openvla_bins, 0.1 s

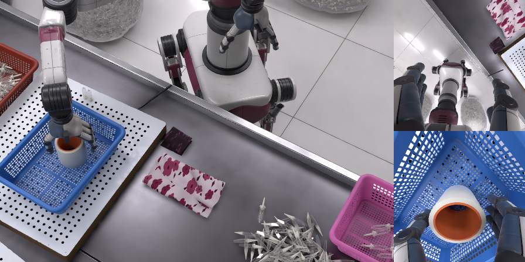R -373 45 1861, 1 58 82, 97 -19 13, 107, tips 0 -64 145, 23 61 147, 0 61 147, -23 61 147. L 147 -248 1781, 0 57 82, -97 19 -13, 126, tips 0 76 145, 23 -74 147, 0 -74 147, -23 -74 147. Camera 1647, 0 -57 -82

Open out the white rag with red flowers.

128 126 125 128 128 128 219 128 128 128 128 128 128 128 128 128 128 128 128 128 128 128 128 128 128 255 128 128 128 128 128 128 128 128 128 128 128 128
